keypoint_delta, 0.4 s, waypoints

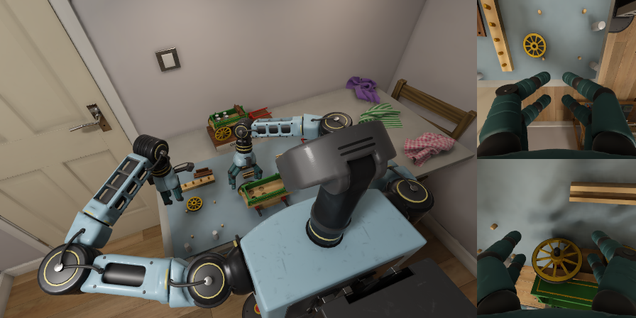R -37 764 576, -4 93 -36, 93 17 32, 93, tips 19 -55 131, 19 55 131, -19 54 131, -19 -55 131. L -265 644 439, 0 100 0, 31 0 -95, 15, tips 19 15 131, 19 -16 131, -19 -16 131, -19 16 131. Base. Camera 1629, -6 74 67, 100 8 0

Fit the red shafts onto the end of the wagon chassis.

R492459521495499498503501501t500500499i500500500m500501500r500500500 L500500500t500501500m500500500r500500500 B500500500
